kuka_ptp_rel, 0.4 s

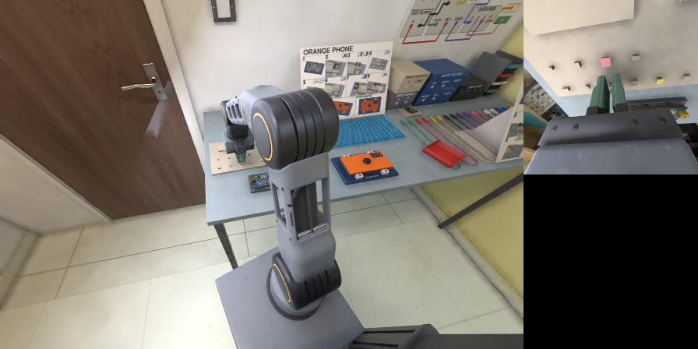R joints 4 17 105 0 58 7, 490 -31 37, 0 0 -100, -20 -98 0, 8. Torso joints 372. Base. Head -27 51. Camera 8 131 545, 56 -29 -77, -46 -89 0

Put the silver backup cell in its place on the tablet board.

PTP_REL {A1 7.39, A2 -10.36, A3 11.86, A4 0.12, A5 -1.51, A6 -51.47}
GRIP(6.1)
